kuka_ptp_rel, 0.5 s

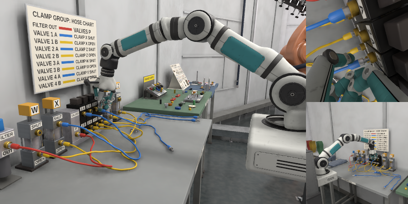R joints 4 50 59 4 61 66, 800 -38 138, 19 4 -98, 32 -95 2, 29, tips 0 -20 146, -20 6 93, 15 21 147, -12 16 147, 12 3 124. Torso joints 670. Base. Camera 159 806 393, 40 -89 -22, -91 -41 1

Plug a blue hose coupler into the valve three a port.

PTP_REL {A1 0.51, A2 -5.90, A3 11.17, A4 1.51, A5 -10.34, A6 -3.64}
GRIP(29.0)
SET_middle({middle_x -1.3, middle_y -1.1, middle_z -1.0})
